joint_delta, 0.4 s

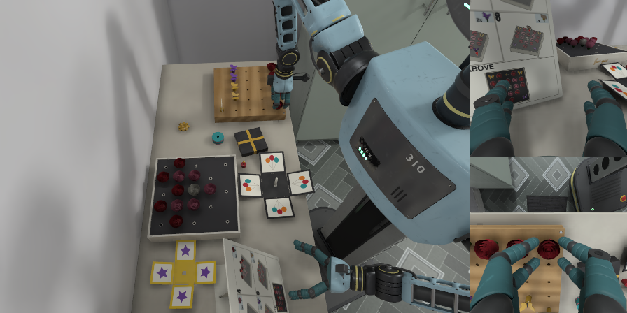R joints -14 127 -86 130 109 11 -88, 50 -483 834, 0 0 -100, 33 94 0, 28, tips 18 -22 131, 19 22 131, -19 22 131, -19 -22 131. L joints -47 30 -30 117 -146 -14 -125, 274 63 816, 80 -54 -26, -56 -83 0, 112, tips 19 66 131, 19 -66 131, -19 -66 131, -19 66 131. Torso joints 730. Base. Camera 483 142 1642, -20 -49 -85, -92 39 -1

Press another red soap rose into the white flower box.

R466475527484541515471501t500499500i500501500r500499500 Lt500500500i500500500m500500500 B500500500
